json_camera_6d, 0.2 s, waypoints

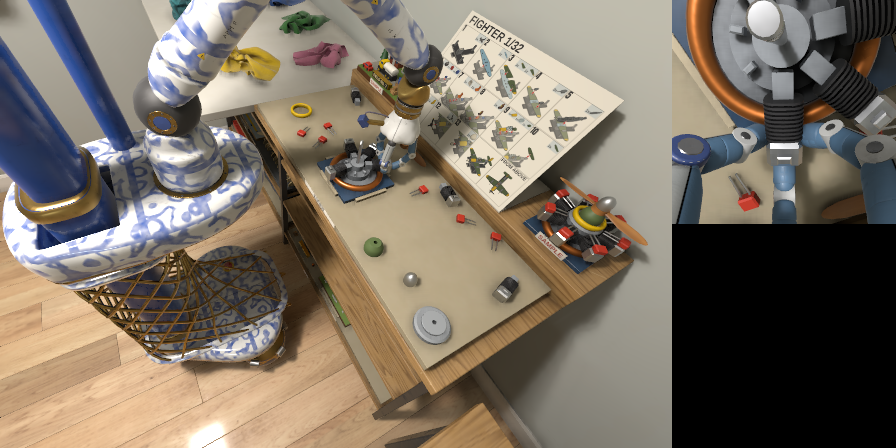R 133 -153 816, -15 62 77, 48 -64 60, 24, tips 0 -21 146, 19 11 145, -14 9 144. Base. Camera 1451, 10 -60 -80
{"arm": {"position": [0.133, -0.153, 0.816], "rotation": [-0.864, -0.459, 0.205, 0.481, -0.636, 0.603], "gripper": 0.024, "thumb": [0.000, -0.021, 0.146], "index": [0.019, 0.011, 0.145], "middle": [-0.014, 0.009, 0.144]}, "base": [0.000, 0.000, 0.000]}

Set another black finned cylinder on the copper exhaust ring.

{"arm": {"position": [0.133, -0.155, 0.812], "rotation": [-0.864, -0.459, 0.206, 0.482, -0.636, 0.603], "gripper": 0.027, "thumb": [0.000, -0.022, 0.146], "index": [0.020, 0.011, 0.145], "middle": [-0.016, 0.009, 0.144]}, "base": [0.000, 0.000, 0.001]}
